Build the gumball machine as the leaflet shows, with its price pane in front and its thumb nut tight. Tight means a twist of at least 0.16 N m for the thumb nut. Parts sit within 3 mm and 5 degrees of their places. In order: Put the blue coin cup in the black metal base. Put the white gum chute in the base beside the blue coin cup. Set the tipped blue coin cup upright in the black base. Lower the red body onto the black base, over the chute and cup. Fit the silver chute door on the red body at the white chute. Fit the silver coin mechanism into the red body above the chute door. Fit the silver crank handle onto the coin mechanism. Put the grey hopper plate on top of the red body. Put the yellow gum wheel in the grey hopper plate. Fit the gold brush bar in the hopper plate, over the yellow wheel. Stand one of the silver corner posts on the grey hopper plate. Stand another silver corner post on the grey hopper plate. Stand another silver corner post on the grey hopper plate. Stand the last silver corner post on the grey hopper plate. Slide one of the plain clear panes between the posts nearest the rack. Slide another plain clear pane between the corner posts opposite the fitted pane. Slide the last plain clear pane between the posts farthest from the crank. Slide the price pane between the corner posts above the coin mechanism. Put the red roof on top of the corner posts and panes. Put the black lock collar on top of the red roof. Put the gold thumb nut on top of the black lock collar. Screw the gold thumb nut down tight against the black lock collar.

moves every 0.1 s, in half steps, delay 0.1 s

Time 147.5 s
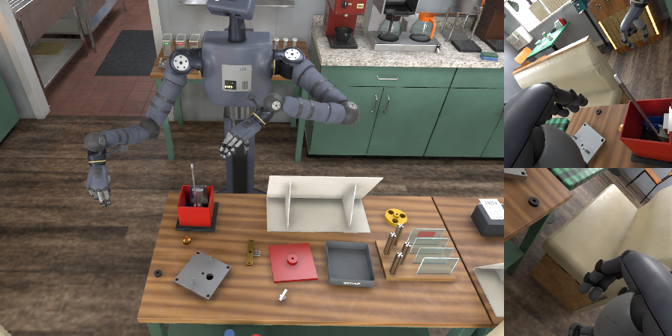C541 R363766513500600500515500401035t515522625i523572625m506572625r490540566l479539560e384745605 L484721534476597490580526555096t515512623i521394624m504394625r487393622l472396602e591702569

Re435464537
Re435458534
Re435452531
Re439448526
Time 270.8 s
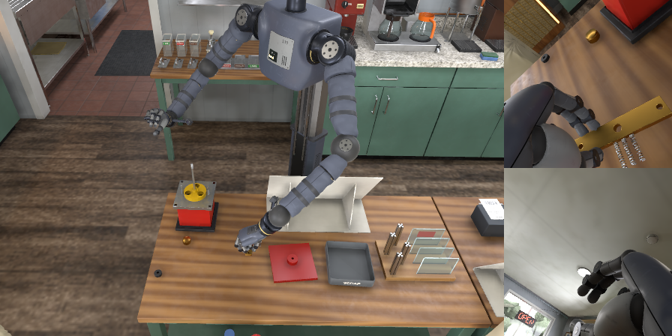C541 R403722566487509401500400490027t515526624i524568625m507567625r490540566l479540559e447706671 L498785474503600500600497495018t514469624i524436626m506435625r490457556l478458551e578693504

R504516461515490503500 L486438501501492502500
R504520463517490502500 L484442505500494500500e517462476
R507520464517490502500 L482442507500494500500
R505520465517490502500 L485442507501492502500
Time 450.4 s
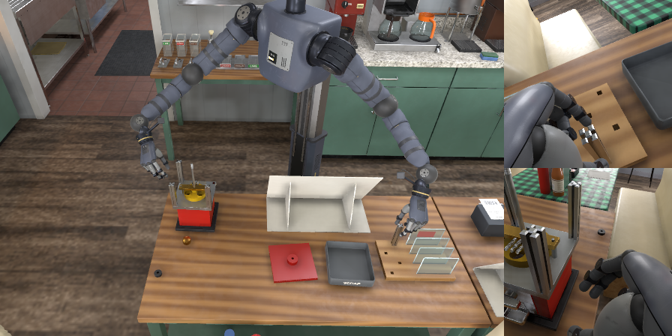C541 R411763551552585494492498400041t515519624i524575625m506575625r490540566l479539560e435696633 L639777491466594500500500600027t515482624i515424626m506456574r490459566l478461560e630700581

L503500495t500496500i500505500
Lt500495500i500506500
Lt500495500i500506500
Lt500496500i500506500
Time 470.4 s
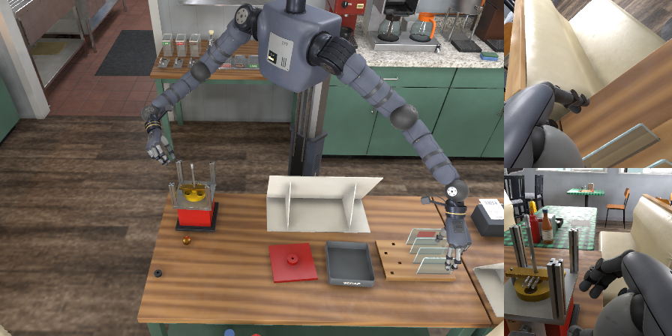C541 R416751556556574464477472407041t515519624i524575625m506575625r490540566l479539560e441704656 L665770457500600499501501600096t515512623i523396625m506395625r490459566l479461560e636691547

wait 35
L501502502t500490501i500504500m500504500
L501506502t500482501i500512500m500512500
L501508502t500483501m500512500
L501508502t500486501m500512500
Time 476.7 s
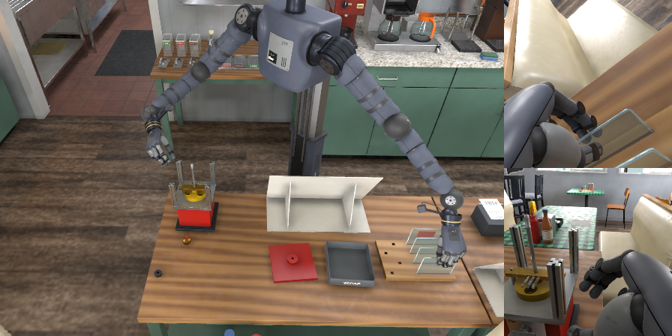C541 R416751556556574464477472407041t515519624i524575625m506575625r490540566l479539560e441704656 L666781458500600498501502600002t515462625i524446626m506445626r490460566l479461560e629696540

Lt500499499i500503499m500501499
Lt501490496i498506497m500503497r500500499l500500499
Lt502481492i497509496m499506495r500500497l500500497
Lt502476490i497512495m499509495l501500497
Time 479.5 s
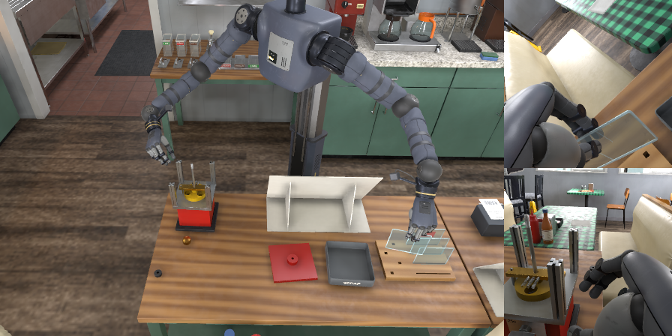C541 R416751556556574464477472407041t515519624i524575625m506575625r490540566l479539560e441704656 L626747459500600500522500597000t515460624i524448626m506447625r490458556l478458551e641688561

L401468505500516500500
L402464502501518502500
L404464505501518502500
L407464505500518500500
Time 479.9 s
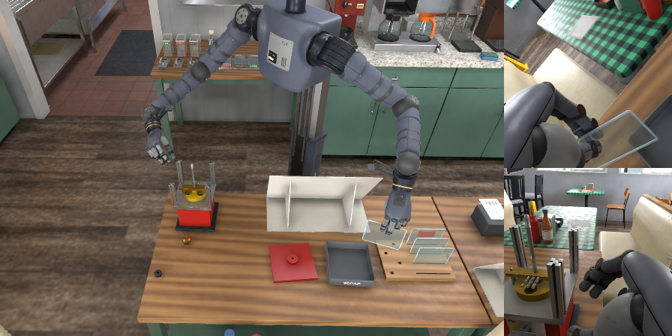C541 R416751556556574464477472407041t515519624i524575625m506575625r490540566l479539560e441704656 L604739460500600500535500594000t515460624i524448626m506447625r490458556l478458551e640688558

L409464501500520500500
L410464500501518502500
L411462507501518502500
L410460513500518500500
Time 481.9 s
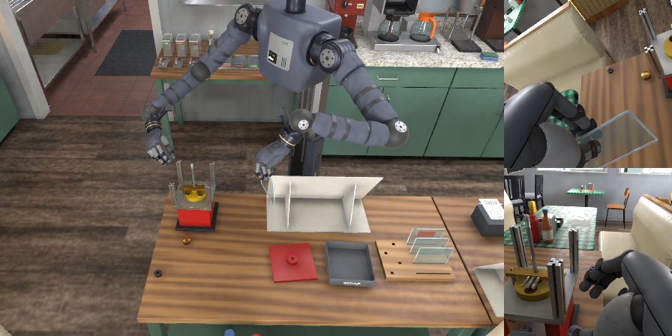C541 R416751556556574464477472407041t515519624i524575625m506575625r490540566l479539560e441704656 L508713495501600500594499535000t515460624i522448626m506447625r490457556l478458551e608683505

L424494566501526502500
L425494563500526503500
L424498558500522503500
L423504554501518502500
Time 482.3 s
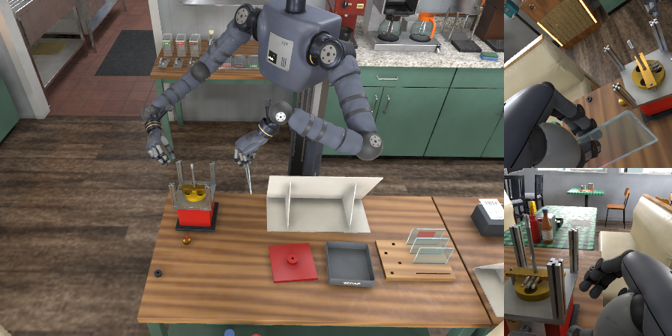C541 R416751556556574464477472407041t515519624i524575625m506575625r490540566l479539560e441704656 L491712509500600500599500517000t515460624i522448626m506447625r490457556l478458551e589693504

L419508549501514504500
L417512546501512504500
L414512546501512504500
L415512545501512504500
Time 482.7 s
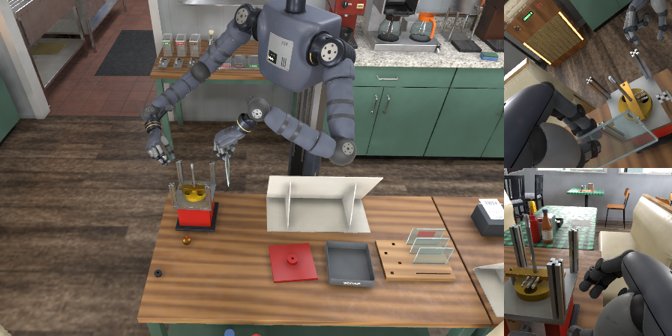C541 R416751556556574464477472407041t515519624i524575625m506575625r490540566l479539560e441704656 L472714520498600501600502506000t515460624i522448626m506447625r490457556l478458551e569699506

L431510535500510503500
L450508524500508503500
L476504512
L495500504
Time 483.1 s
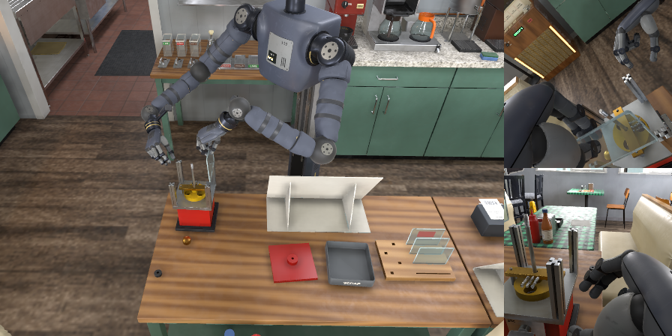C541 R416751557556574464477472407041t515519624i524575625m506575625r490540566l479539560e441704656 L461716526497600501600503500000t515460624i522448626m506447625r490457556l478458551e558701509

hold
hold
L500502500500500503500
L497506500498500504500
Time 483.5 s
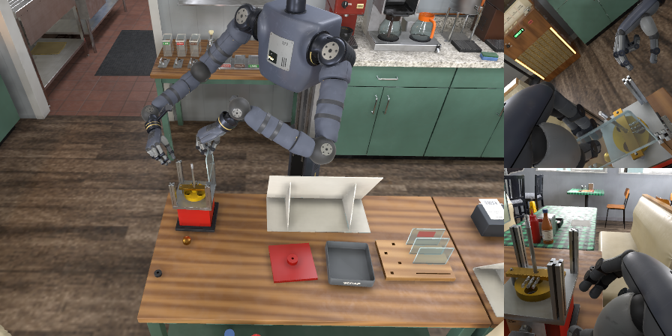C541 R416751556556574464477472407041t515519624i524575625m506575625r490540566l479539560e441704656 L461716526496600501600504500000t515460624i522448626m506447625r490457556l478458551e559701509

L498510501497500505500
L501510504498500507500t503479491m500507497
L503508503498500507500
L501506502
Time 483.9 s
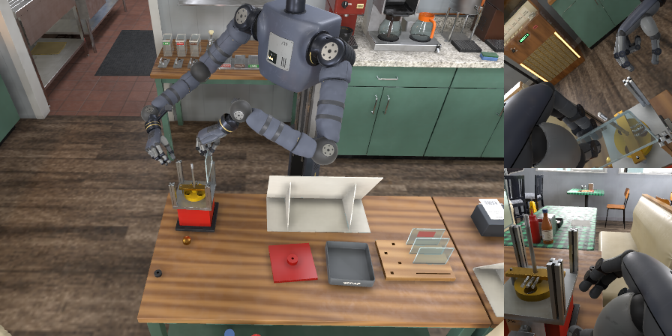C541 R416751556556574464477472407041t515519624i524575625m506575625r490540566l479539560e441704656 L460718526491600499600509500000t515460624i522448625m507447625r490457556l478458551e561703510

L501504502498498501500
hold
hold
hold
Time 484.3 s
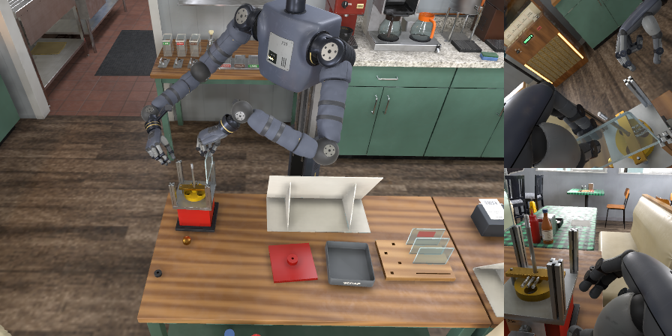C541 R416751556556574464477472407041t515519624i524575625m506575625r490540566l479539560e441704656 L461719526490600498600510501000t515460624i522449625m507447625r490457556l478458551e562703511

L501500502498498501500
L501502502498494501500
L500502503498496501500
hold
L501502502
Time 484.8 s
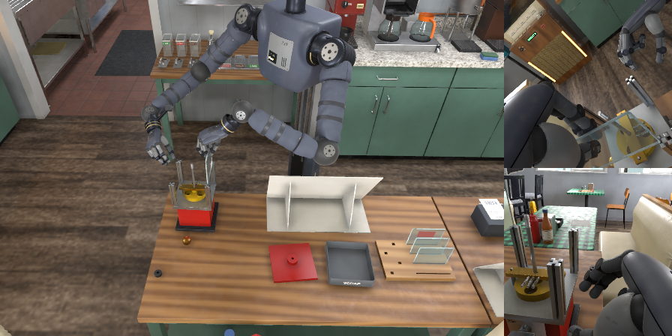C541 R416751556556574464477472407041t515519624i524575625m506575625r490540566l479539560e441704656 L461719526490599497599511503000t515460624i522449625m507447625r490457556l478458551e562704512

L501506502
L500508500i498512495m499508496
L502506499
hold
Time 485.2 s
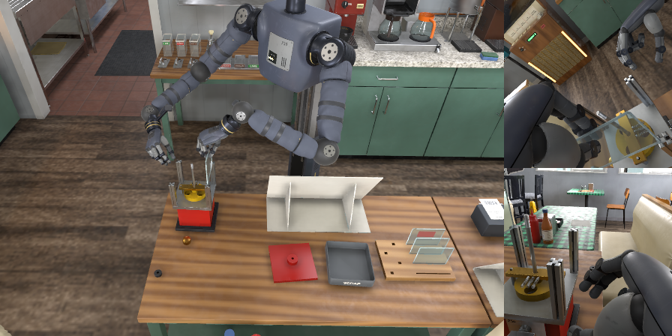C541 R416751556556574464477472407041t515519624i524575625m506575625r490540566l479539560e441704656 L461721527490599497599511503000t515460624i522448626m507447625r490457556l478458551e562704512

hold
L500500500
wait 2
L502506499501500502500
L500510497504498502500
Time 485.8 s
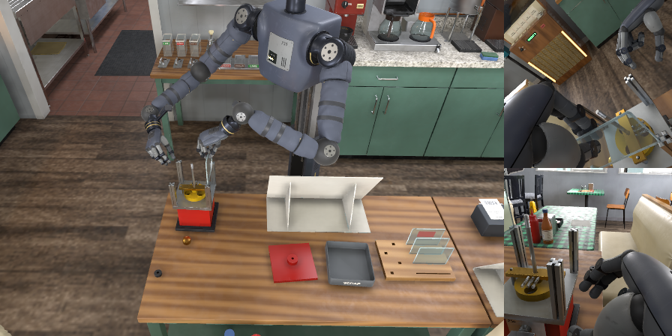C541 R416751556556574464477472407041t515519624i524575625m506575625r490540566l479539560e441704656 L461721526489599497599511503000t515460624i523448626m507447625r490457556l478458551e563704512

L502512496
L502512499501500502500
L502514499501500502500
L503516500
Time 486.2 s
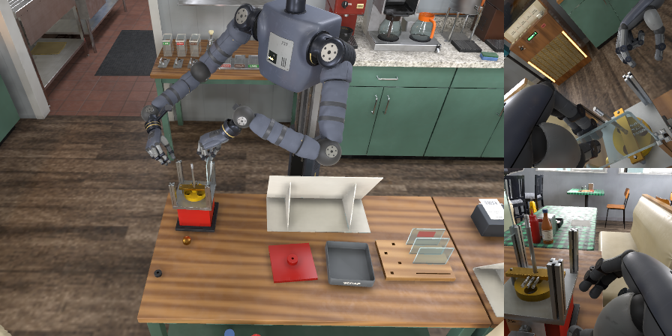C541 R416751556556574464477472407041t515519624i524575625m506575625r490540566l479539560e441704656 L461724526488599499599512504000t515460624i523448626m507447625r490457556l478458551e565705513

L500520500
L498526501
L497528503
L498530501
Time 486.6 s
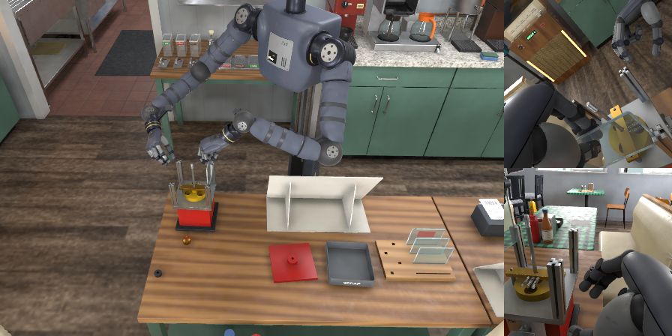C541 R416751556556574464477472407041t515519624i524575625m506575625r490540566l479539560e441704656 L461730526488599499599512504000t515460624i523448626m507447625r490457556l478458551e566707515

L500528500
L500526500
L500526500
L502528499
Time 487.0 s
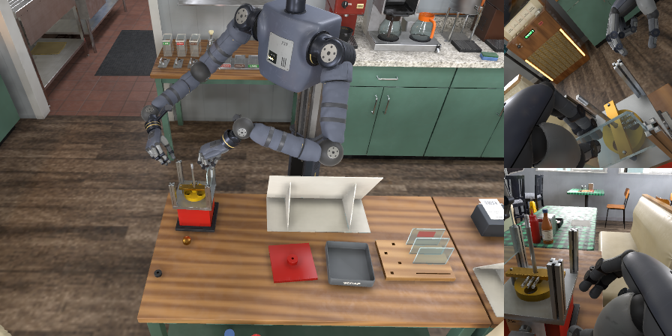C541 R416751556556574464477472407041t515519624i524575625m506575625r490540566l479539560e441704656 L460736526488599499599512505000t515460624i523448626m507447625r490457556l478458551e567708516

L500528500
L500530500
L498530501
L500528500t504479491i498511495m499509495
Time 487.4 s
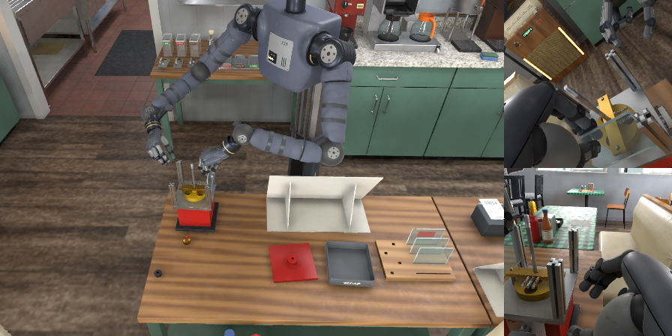C541 R416751556556574464477472407041t515519624i524575625m506575625r490540566l479539560e441704656 L460743526488599499599512504000t515460624i523448626m507447625r490457556l478458551e569710518

L501522502
L501514502
L500508500
hold
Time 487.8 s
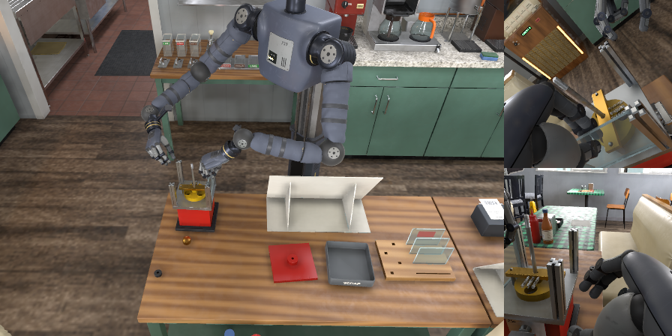C541 R416751556556574464477472407041t515519624i524575625m506575625r490540566l479539560e441704656 L460747526488599499599512505000t515460624i523448625m507447625r490457556l478458551e569710519

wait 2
Lt502489496i499506498m499505498
Lt500499500i500501500m500501500
Lt500502500i500498500m500498500
Lt500503500i500497500m500497500
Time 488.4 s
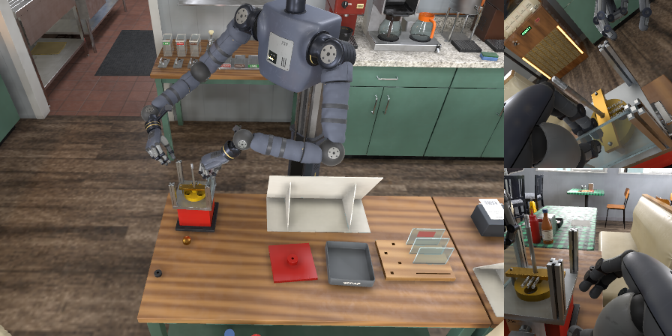C541 R416751556556574464477472407041t515519624i524575625m506575625r490540566l479539560e441704656 L460747526488599499599512504000t515461624i524448626m507446625r490457556l478458551e569710519

Lt500503499i500496499m500496499
Lt500508500i500490500m500492500r500501502l500501501
Lt500508500i500489500m500491500r500500504l501502505
Lr500501505l500501504
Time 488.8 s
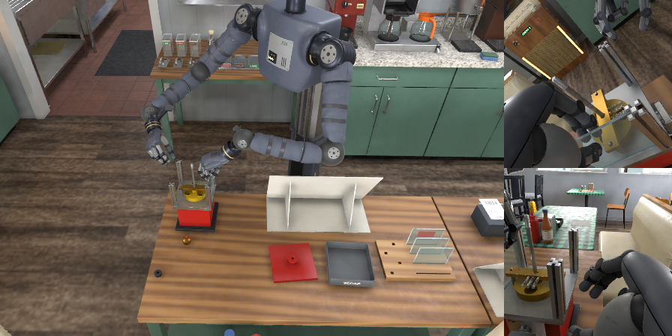C541 R416751556556574464477472407041t515519624i524575625m506575625r490540566l479539560e441704656 L460746526488599499599512505012t515467624i524441625m507440625r490458557l478459551e569710519

Lt500504500r500501503l501502504
Lr500503504l500501504
Ll501501504
Lr500502503l500499503
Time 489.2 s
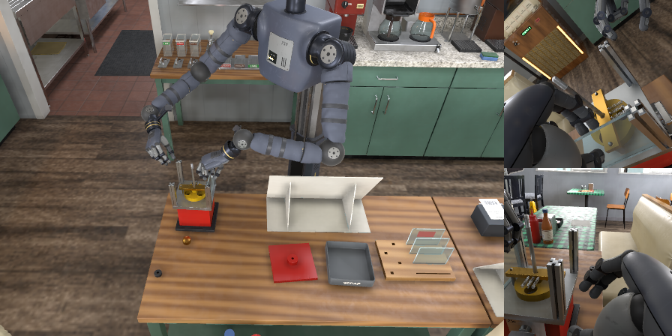C541 R416751556556574464477472407041t515519624i524575625m506575625r490540566l479539560e441704656 L460746526488599499599512505022t515472624i524434626m507435625r490460563l479461557e569710519

Lr500500502l500500502
Ll500500501
Lr500499501
L502492499r500499501
L503480500
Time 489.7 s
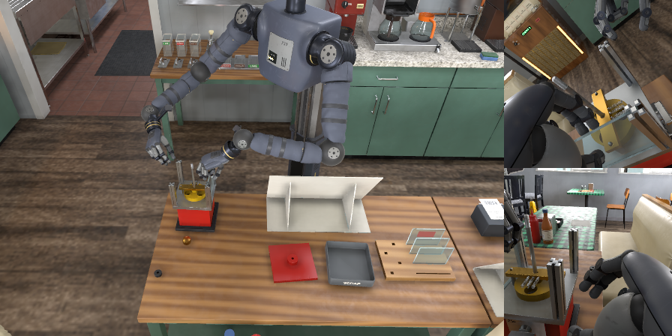C541 R416751556556574464477472407041t515519624i524575625m506575625r490540566l479539560e441704656 L460746526488599499599512504023t515472624i524434626m507435625r490460565l478461560e569710519

L503470500
L502466499
L505460496500498497500
L508454494501496494500
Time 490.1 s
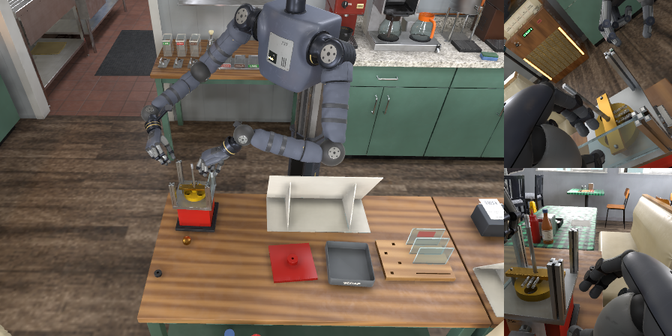C541 R416751556556574464477472407041t515519624i524575625m506575625r490540566l479539560e441704656 L461740526488599499599512505023t515472624i524434626m507435625r490460566l479461560e568709517

L515444490501490489500
L527432486503482488500
L527444489502482490500
L515474496501492494500
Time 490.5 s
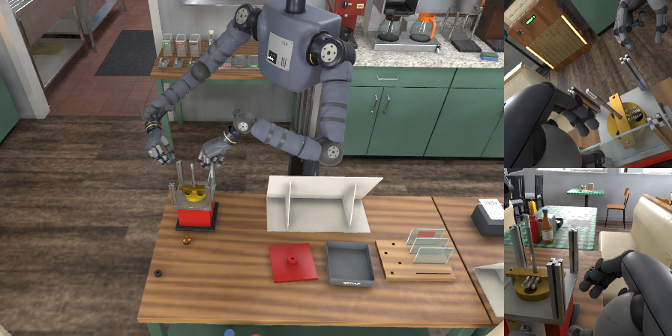C541 R416751556556574464477472407041t515519624i524575625m506575625r490540566l479539560e441704656 L466727523495600500599505515023t515472624i524434626m507435625r490460566l479461560e566706513

hold
hold
hold
hold
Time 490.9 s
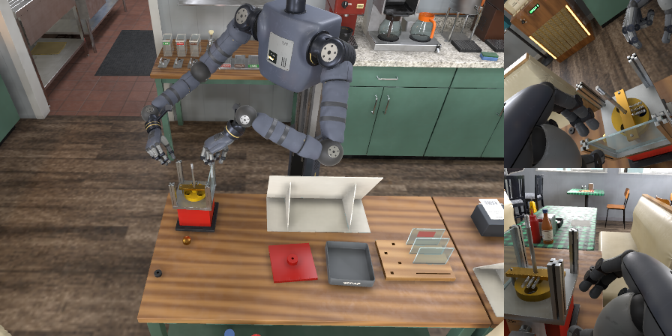C541 R416751556556574464477472407041t515519624i524575625m506575625r490540566l479539560e441704656 L467725523497600500599503516023t515472624i524434626m507435625r490460566l479461560e566706513

L522482485500486500500
L545464469500470497500
L560462462500466497500
L566468457500466497500
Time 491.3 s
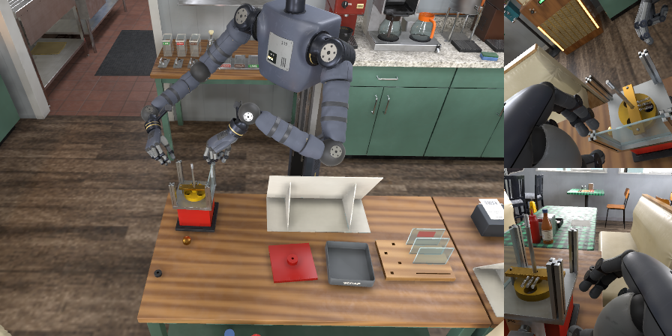C541 R416751556556574464477472407041t515519624i524575625m506575625r490540566l479539560e441704656 L473720519498600500595502530023t515472624i524434626m507435625r490460566l479461560e571705512

L565478453502466496500
L562488450502468496500
L569494445500474497500
L578500440499480498500
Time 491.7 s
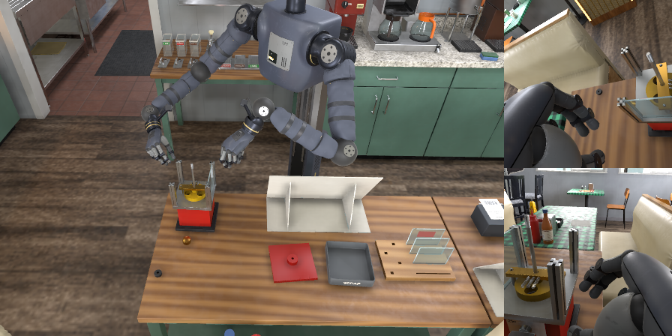C541 R416751556556574464477472407041t515519624i524575625m506575625r490540566l479539560e441704656 L487716508500600500585500553023t515472624i524434626m507435625r490460566l479461560e582702510

L582502437500486500500
L584504435500488500500
L581504435500488500500
L580506433500490500500
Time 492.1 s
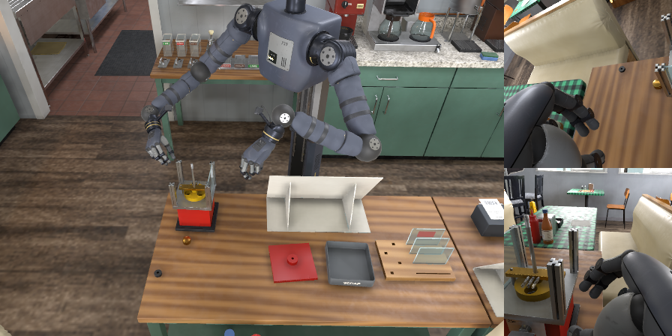C541 R416751556556574464477472407041t515519624i524575625m506575625r490540566l479539560e441704656 L505717494500600500578500562023t515472624i524434626m507435625r490460566l479461560e603693510

L581506435499490498500
L585506437499488498500e581444517
L590508443500488500500
L594510448500488500500e569466542
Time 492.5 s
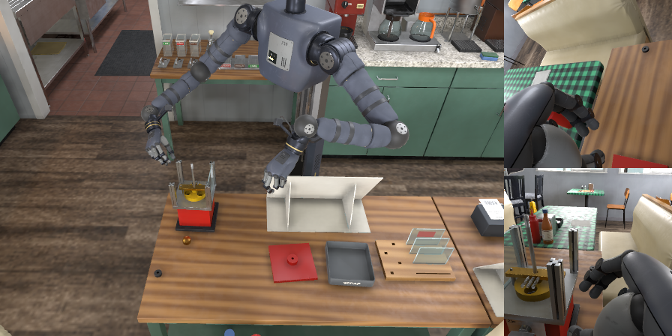C541 R416751556556574464477472407041t515519624i524575625m506575625r490540566l479539560e441704656 L524718480500600500573500568023t515472624i524434626m507435625r490460566l479461560e622681514

L599512457500488500500
L602514467502486499500
L606514476500484497500
L609516482499480498500
